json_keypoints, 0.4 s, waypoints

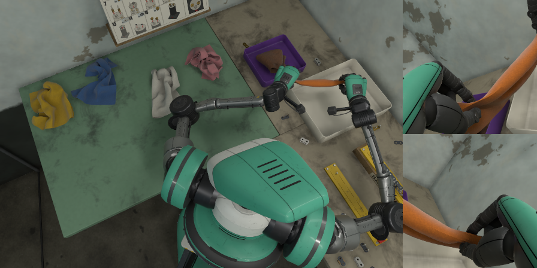R 689 -166 995, 56 24 -79, 73 30 61, 0, tips 14 38 125, 16 55 126, 7 45 63, -10 43 57, -22 42 51. L 620 12 996, 53 -7 -85, -84 11 -53, 0, tips 16 -38 124, 17 -54 125, 7 -45 63, -10 -43 56, -22 -41 51. Base. Camera -139 40 2042, 35 17 -92, 43 -90 0
{"right": {"points": [621.4, -194.1, 1090.2, 681.7, -168.8, 989.1, 696.4, -162.8, 1001.3], "thumb": [14.2, 38.3, 124.7], "index": [16.2, 54.7, 125.6], "middle": [6.9, 45.3, 62.9], "ring": [-10.0, 43.0, 56.6], "little": [-22.0, 41.6, 51.4]}, "left": {"points": [556.9, 20.2, 1098.0, 611.5, 13.4, 990.9, 628.4, 11.3, 1001.5], "thumb": [16.4, -38.2, 123.6], "index": [16.5, -54.2, 124.9], "middle": [6.6, -44.9, 62.8], "ring": [-10.2, -43.3, 56.3], "little": [-22.2, -41.4, 51.0]}, "base": [0.0, 0.0, 0.000]}

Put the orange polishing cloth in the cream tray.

{"right": {"points": [683.1, -207.9, 1088.4, 744.0, -180.6, 988.1, 758.3, -174.3, 1000.6], "thumb": [16.6, 51.2, 120.6], "index": [18.1, 43.0, 121.4], "middle": [6.9, 45.4, 62.6], "ring": [-10.0, 43.2, 56.2], "little": [-21.7, 41.6, 51.6]}, "left": {"points": [592.0, -15.7, 1099.0, 642.7, -18.1, 989.8, 660.2, -18.8, 999.9], "thumb": [16.2, -47.2, 120.5], "index": [18.3, -44.7, 120.9], "middle": [6.6, -45.0, 62.8], "ring": [-10.3, -43.4, 56.1], "little": [-21.0, -41.4, 51.3]}}
